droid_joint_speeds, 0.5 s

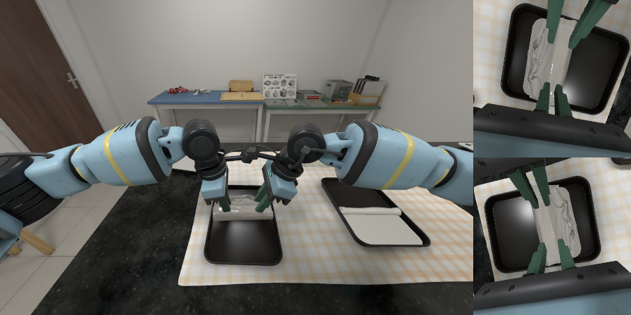R joints 121 35 -88 104 -79 72 -22, 496 -63 48, 0 37 -93, 100 1 0, 24. L joints 118 24 -83 99 94 -85 -14, 492 29 46, 0 -21 -98, -100 -1 0, 11. Torso joints 381. Base. Head 0 35. Camera 212 0 401, 82 0 -57, 0 -100 0

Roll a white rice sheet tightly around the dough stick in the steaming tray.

[0.02, -0.05, 0.01, -0.11, 0.13, 0.14, -0.05, 0.58, 0.02, -0.05, 0.01, -0.12, 0.12, -0.11, -0.07, 0.58, 0.000, 0.000, 0.000, 0.000, 0.00, 0.00]
